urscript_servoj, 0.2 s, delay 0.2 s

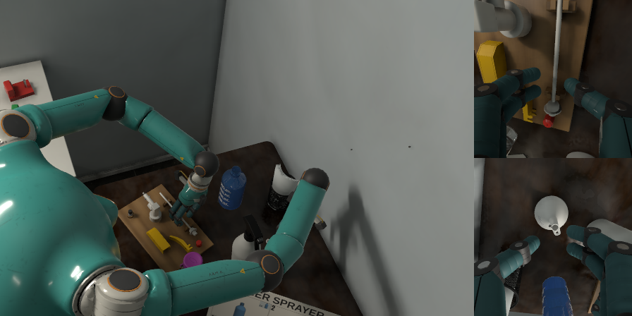R joints 85 39 -58 51 77 -90 -159, 614 -214 808, -9 1 -100, -99 -12 8, 31, tips 0 -25 146, 12 24 147, -12 24 147. L joints 81 29 -76 81 -96 84 70, 418 23 727, -26 -1 -97, 97 3 -26, 27, tips 0 22 145, 12 -22 146, -12 -21 146. Torso joints 444. Base. Camera -138 -643 2300, 42 39 -82, 78 -62 11
servoj([1.4763, 0.6748, -1.0179, 0.8977, 1.3447, -1.5742, -2.7711]) # right
rq_move(192) # right
set_thumb([0.000, -0.025, 0.146]) # right
set_index([0.012, 0.024, 0.147]) # right
set_middle([-0.012, 0.024, 0.147]) # right
servoj([1.4141, 0.5065, -1.3211, 1.4210, -1.6841, 1.4604, 1.2205]) # left
rq_move(201) # left
set_thumb([0.000, 0.022, 0.145]) # left
set_index([0.012, -0.022, 0.146]) # left
set_middle([-0.012, -0.021, 0.146]) # left
set_torso([0.444])
set_base([0.000, 0.000, 0.0000])

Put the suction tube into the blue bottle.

set_thumb([0.000, -0.024, 0.146]) # right
set_index([0.012, 0.023, 0.147]) # right
servoj([1.3982, 0.4947, -1.3324, 1.3965, -1.6996, 1.4399, 1.2061]) # left
rq_move(202) # left
set_index([0.012, -0.021, 0.146]) # left
set_middle([-0.012, -0.021, 0.147]) # left
